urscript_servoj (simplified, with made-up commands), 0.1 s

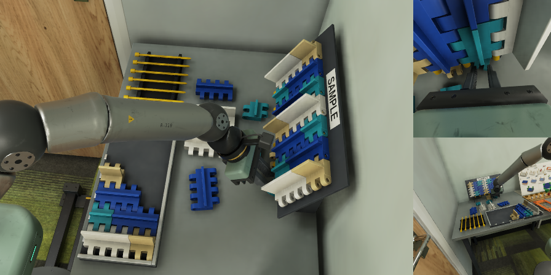R joints -34 40 0 85 -48 34 78, 665 307 862, 61 -10 -79, -15 -99 0, 22. Torso joints 401. Base. Camera 570 -123 1695, -5 53 -84, 99 10 0
servoj([-0.5913, 0.7012, -0.0003, 1.4905, -0.8379, 0.5977, 1.3680])
rq_move(204)
set_torso([0.401])
set_base([0.000, 0.000, 0.0000])

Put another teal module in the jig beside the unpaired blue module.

servoj([-0.6103, 0.7168, -0.0289, 1.4757, -0.8670, 0.5804, 1.3981])
